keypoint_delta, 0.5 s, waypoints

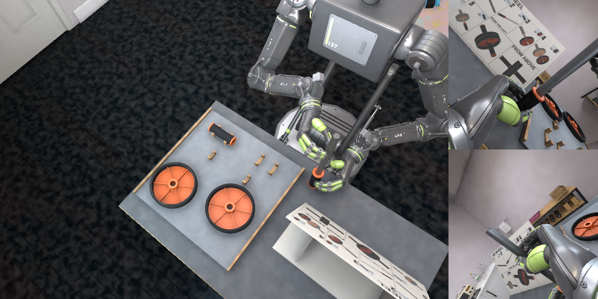R 216 885 424, 55 3 -83, -83 -7 -55, 13, tips 15 32 124, 21 61 125, 3 60 124, -12 59 121, -28 58 109. L 220 1089 422, -98 14 -10, -10 1 99, 26, tips 16 -25 124, 21 -66 125, 5 -67 125, -12 -66 122, -28 -63 109. Base. Camera 1156, -8 89 44, 100 8 0

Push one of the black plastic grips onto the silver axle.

R499510500489498493512500508t500532485i499484494m501486493r500498500l500500500 L500500500501500486498501515t502467487i499519493m500510496r501505499l500500500 B500500500
